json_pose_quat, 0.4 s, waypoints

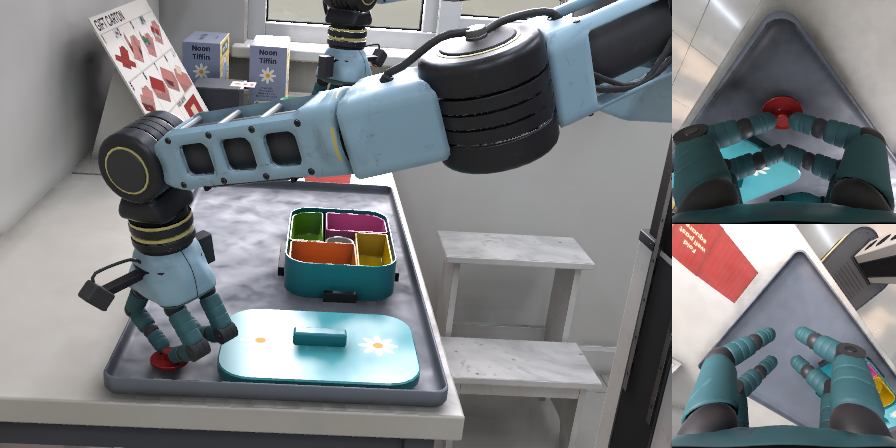R 379 -273 125, 0 0 -100, -70 71 0, 19, tips 18 -16 130, 19 19 131, -19 15 131, -19 -16 131. L 551 218 7, -12 -12 -99, 69 -72 0, 9, tips 19 11 108, 19 -14 108, -19 -6 108, -19 6 107. Base. Camera 447 908 422, -6 -93 -36, -100 4 6
{"right": {"position": [0.379, -0.273, 0.125], "rotation": [0.001, -0.381, 0.924, 0.001], "gripper": 0.019, "thumb": [0.018, -0.016, 0.130], "index": [0.019, 0.019, 0.131], "middle": [-0.019, 0.015, 0.131], "ring": [-0.019, -0.016, 0.131]}, "left": {"position": [0.551, 0.218, 0.007], "rotation": [0.032, 0.924, 0.372, -0.080], "gripper": 0.009, "thumb": [0.019, 0.011, 0.108], "index": [0.019, -0.014, 0.108], "middle": [-0.019, -0.006, 0.108], "ring": [-0.019, 0.006, 0.107]}, "base": [0.000, 0.000, 0.000]}

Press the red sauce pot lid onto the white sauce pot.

{"left": {"position": [0.550, 0.218, 0.013], "gripper": 0.000, "thumb": [0.019, 0.010, 0.108], "index": [0.019, -0.012, 0.108], "middle": [-0.019, -0.005, 0.108], "ring": [-0.019, 0.005, 0.107]}}
